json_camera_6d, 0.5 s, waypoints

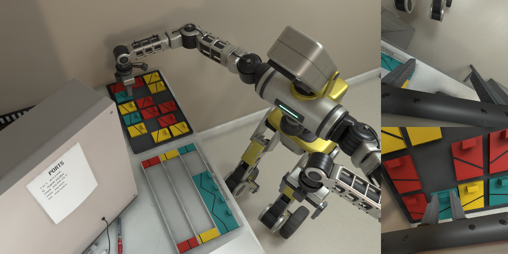R -276 -160 1538, -1 61 79, 41 73 -55, 21. L 331 230 1060, -1 61 79, 69 58 -44, 110. Base. Camera 1176, 1 -61 -80
{"right": {"position": [-0.276, -0.160, 1.538], "rotation": [0.911, -0.321, 0.258, 0.411, 0.725, -0.552], "gripper": 0.021}, "left": {"position": [0.331, 0.230, 1.060], "rotation": [0.724, -0.544, 0.424, 0.689, 0.579, -0.435], "gripper": 0.110}, "base": [0.000, 0.000, 0.000]}

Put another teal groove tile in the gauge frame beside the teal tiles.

{"right": {"position": [-0.141, -0.051, 1.434], "rotation": [0.909, -0.287, 0.302, 0.412, 0.723, -0.555], "gripper": 0.000}, "left": {"position": [0.332, 0.230, 1.060], "rotation": [0.724, -0.544, 0.424, 0.689, 0.579, -0.435], "gripper": 0.110}, "base": [0.000, 0.000, 0.000]}
